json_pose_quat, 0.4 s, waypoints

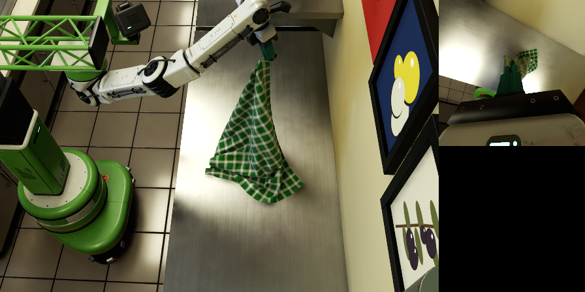R 924 -3 1368, 28 0 -96, 54 -83 16, 3. Camera 871 -967 2339, -7 54 -84, 100 6 -5
{"arm": {"position": [0.924, -0.003, 1.368], "rotation": [0.041, 0.947, 0.290, 0.134], "gripper": 0.003}}

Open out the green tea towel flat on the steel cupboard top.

{"arm": {"position": [0.924, -0.003, 1.422], "rotation": [0.042, 0.947, 0.290, 0.134], "gripper": 0.006}}
